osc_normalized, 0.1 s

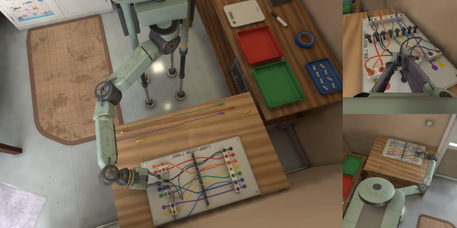R 827 -162 72, 30 82 -49, 94 -34 0, 8. Base. Camera 851 -136 1038, -31 8 -95, 26 96 0

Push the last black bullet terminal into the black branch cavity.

[-0.002, -0.002, 0.003, 0.000, 0.000, 0.000, 1.00, 0.000, 0.000, 0.000]
